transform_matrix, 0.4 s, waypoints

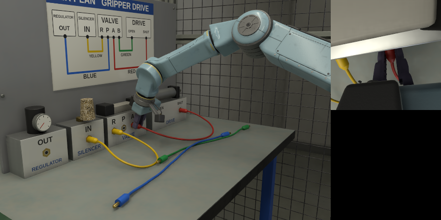R 802 -61 58, 39 -3 -92, 0 -100 4, 15. Base. Camera 140 681 324, 58 -79 -21, -81 -59 0
matrix: 0.919 0.004 0.394 0.802 0.018 -0.999 -0.032 -0.061 0.394 0.036 -0.918 0.058; gripper: 0.015
base: 0.000 0.000 0.000

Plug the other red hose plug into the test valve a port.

matrix: 0.918 0.005 0.395 0.801 0.019 -0.999 -0.031 -0.061 0.395 0.036 -0.918 0.058; gripper: 0.028
